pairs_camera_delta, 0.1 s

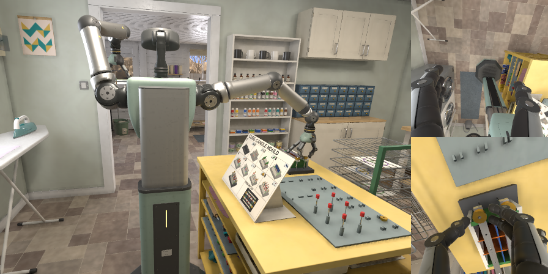R 607 111 1488, -4 96 26, -100 -4 -3, 34, tips 0 -27 144, 23 25 147, 0 24 146, -23 102 129. L -544 -357 1512, -3 96 26, 97 -4 24, 126, tips 0 76 145, 23 -74 147, 0 -74 147, -23 -74 147. Base. Camera 1432, 3 -96 -26

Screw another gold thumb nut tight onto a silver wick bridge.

R: position x=-3 y=+0 z=-2 rotation rx=+1.1 ry=-26.9 rz=-7.6 thumb thumb_x=+0 thumb_y=+0 thumb_z=+0 index index_x=+0 index_y=+0 index_z=-1 middle middle_x=+0 middle_y=+0 middle_z=+0 ring ring_x=+0 ring_y=+0 ring_z=+0 | L: position x=+0 y=+0 z=+0 rotation rx=-0.1 ry=+0.0 rz=+0.0 | base forward=+0 left=+0 turn_left=+0.0
